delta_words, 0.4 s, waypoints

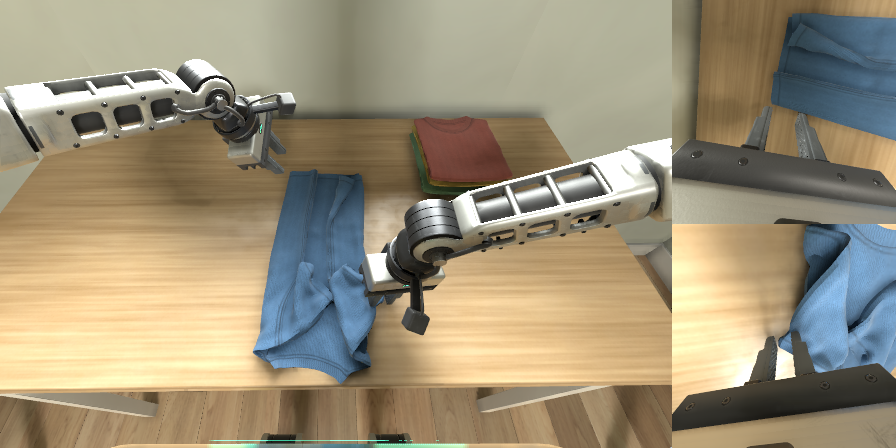R 79 509 208, -18 98 0, -97 -17 -18, 20. L -114 424 461, 30 90 32, -5 35 -93, 32. Base. Head 0 54. Camera 1325, 0 81 58, 100 0 0

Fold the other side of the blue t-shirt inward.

R left 3 down 1 tipaway 0 close 10 L right 0 tipnear 1 B499500500
